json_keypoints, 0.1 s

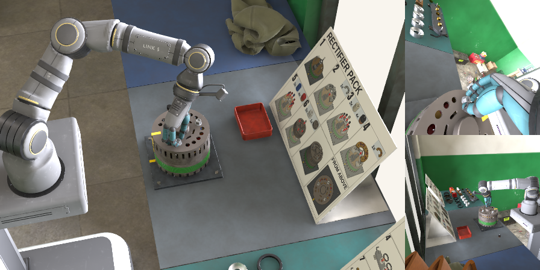R 432 -46 136, 0 0 -100, -79 -61 1, 13, tips 13 27 104, 20 53 105, 5 52 105. Base. Camera 315 -1001 1279, 12 64 -76, 98 -21 -2
{"arm": {"points": [432.3, -45.8, 256.0, 444.9, -36.2, 135.9, 418.9, -56.4, 136.1], "thumb": [13.1, 27.0, 104.4], "index": [20.0, 53.2, 105.0], "middle": [5.2, 52.0, 105.0]}, "base": [0.0, 0.0, 0.000]}

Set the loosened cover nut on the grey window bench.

{"arm": {"points": [432.3, -45.7, 256.0, 441.4, -38.9, 136.0, 422.5, -53.5, 136.1], "thumb": [13.1, 34.9, 101.5], "index": [19.3, 49.6, 103.8], "middle": [5.2, 47.6, 103.6]}}
